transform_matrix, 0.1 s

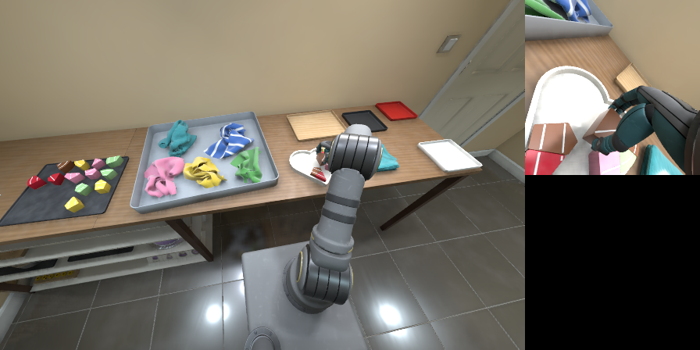R 537 -232 75, 1 2 -100, 99 11 1, 50, tips 12 6 105, 17 69 106, 3 69 105. Base. Head -10 52. Camera 14 145 677, 61 -11 -79, -17 -98 0
matrix: -0.106 0.994 0.007 0.537 0.994 0.106 0.020 -0.232 0.019 0.009 -1.000 0.075; gripper: 0.050; thumb: 0.012 0.006 0.105; index: 0.017 0.069 0.106; middle: 0.003 0.069 0.105
base: 0.000 0.000 0.000
head: -0.175 0.907

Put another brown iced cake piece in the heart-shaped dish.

matrix: -0.106 0.994 0.000 0.536 0.994 0.105 0.030 -0.232 0.030 0.003 -1.000 0.072; gripper: 0.035; thumb: 0.012 0.012 0.105; index: 0.017 0.065 0.105; middle: 0.003 0.067 0.105
